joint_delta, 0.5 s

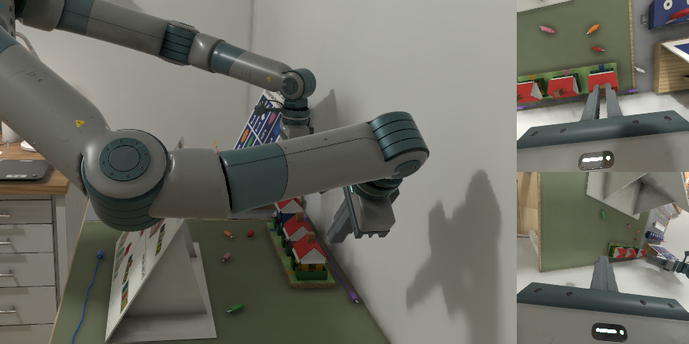R joints 52 38 -32 63 -90 98 -172, 691 -317 1021, -5 65 -76, -5 76 65, 0. L joints 73 26 -87 66 -102 80 -140, 730 205 924, 0 0 -100, 2 100 0, 13. Torso joints 850. Base. Camera 393 -1230 1412, 17 94 -29, 99 -16 5

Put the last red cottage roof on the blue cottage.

L497499499496499497498496 B500500500
